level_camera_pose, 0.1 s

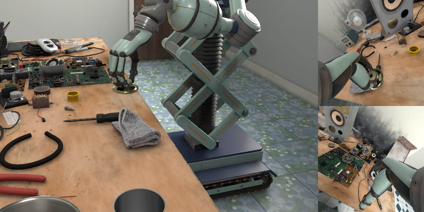R -219 126 1422, 0 100 0, -95 0 -30, 96, tips 15 -12 123, 21 106 124, 4 106 125, -13 107 122. L -82 297 835, 1 100 0, 72 -1 69, 28, tips 15 -26 124, 21 -69 126, 4 -69 125, -13 -63 122. Camera 404, 1 41 91, 100 -2 0
R445532605500600500405500470096t500500500i500500500m500500500r500500500 L479574459501600500572499569028t500500500i500500500m500500500r500500500

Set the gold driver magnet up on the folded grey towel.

L483574447501600500571499570013t502481495i499513497m500506498
